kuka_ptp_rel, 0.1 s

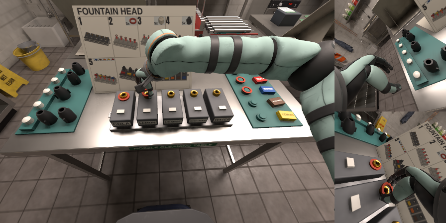R joints 108 42 -76 102 89 -75 75, 550 47 84, 0 0 -100, 81 59 0, 35, tips 13 15 105, 17 61 105, 3 62 106. L joints 104 125 -84 118 105 -68 56, 462 483 142, 0 0 -100, -96 -26 0, 42, tips 12 -12 104, 18 -67 105, 4 -67 105. Torso joints 130. Base. Head -3 37. Camera 226 -3 404, 59 -5 -81, -6 -100 2

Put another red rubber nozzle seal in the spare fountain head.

R: PTP_REL {A1 -0.26, A2 -0.06, A3 -0.10, A4 0.05, A5 -0.38, A6 0.14, A7 0.07}
R: GRIP(32.4)
